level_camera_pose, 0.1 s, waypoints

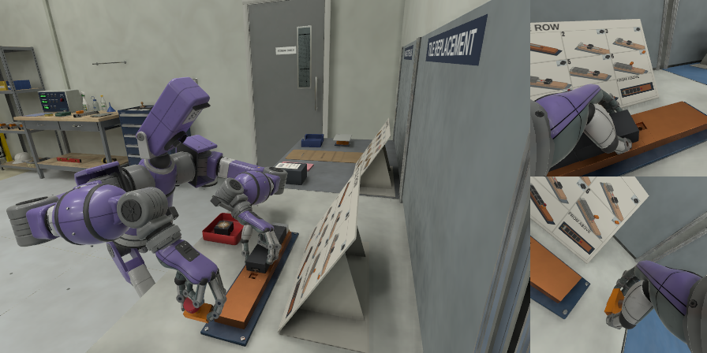R -147 435 467, -6 98 -16, 94 0 -33, 44, tips 15 16 124, 24 75 125, 6 75 126, -10 43 55. L -42 508 720, -3 85 -52, -93 17 33, 51, tips 16 -14 124, 23 -81 126, 7 -80 125, -10 -43 56. Base. Camera 561, -2 35 94, 100 5 0
R463609367494598484594500467044t500500500i500500500m500500500r500500500 L490627430497585448407517533051t500500500i500500500m500500500r500500500 B500500500

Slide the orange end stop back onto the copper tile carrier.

R463609367494599484594500467029t502525495i498486497m499488496 L490627430497585448408517534036t498481497i499509499m500508498
